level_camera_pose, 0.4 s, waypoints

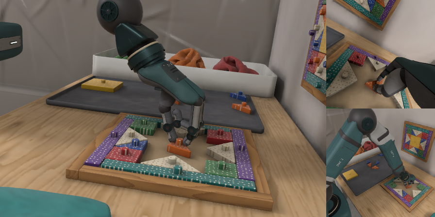R 50 209 545, 7 99 10, 87 -1 -49, 4, tips 15 33 124, 16 59 125, 6 44 71. Base. Camera 1033, 3 28 96, 100 -9 0
R513552386507599510587499451004t500500500i500500500m500500500 B500500500

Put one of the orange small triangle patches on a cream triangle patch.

R513549386507599510587499451001t500502499i500498500m500500497
